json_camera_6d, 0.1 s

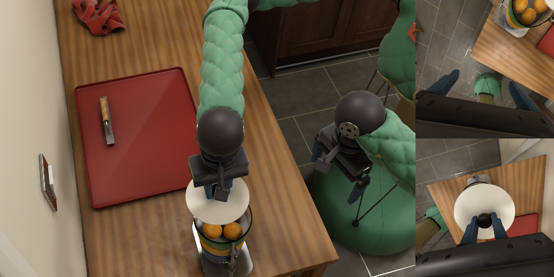R 21 111 1014, -1 59 81, -96 21 -16, 29. L 269 82 1013, 0 59 81, -52 -69 50, 110. Camera 1153, 0 -59 -81
{"right": {"position": [0.021, 0.111, 1.014], "rotation": [0.265, 0.780, -0.567, -0.964, 0.210, -0.161], "gripper": 0.029}, "left": {"position": [0.269, 0.082, 1.013], "rotation": [-0.855, 0.419, -0.304, -0.518, -0.690, 0.505], "gripper": 0.110}}

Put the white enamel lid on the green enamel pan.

{"right": {"position": [0.034, 0.133, 1.029], "rotation": [0.266, 0.778, -0.569, -0.964, 0.211, -0.161], "gripper": 0.000}, "left": {"position": [0.269, 0.081, 1.013], "rotation": [-0.855, 0.419, -0.304, -0.518, -0.690, 0.505], "gripper": 0.110}}
